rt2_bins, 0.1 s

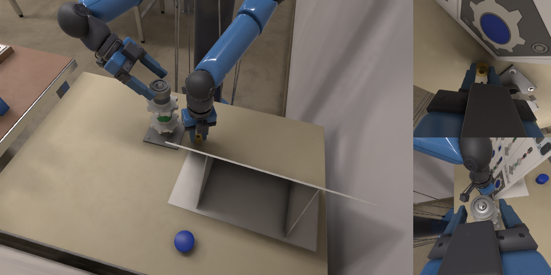R 409 -147 221, 16 75 -64, 98 -20 0, 76. L 440 -27 32, 0 0 -100, 31 -95 0, 29. Base. Camera 886 -16 689, -56 2 -83, -5 100 6

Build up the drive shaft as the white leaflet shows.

0 130 115 133 128 128 126 50 130 131 144 128 129 133 255 128 128 128
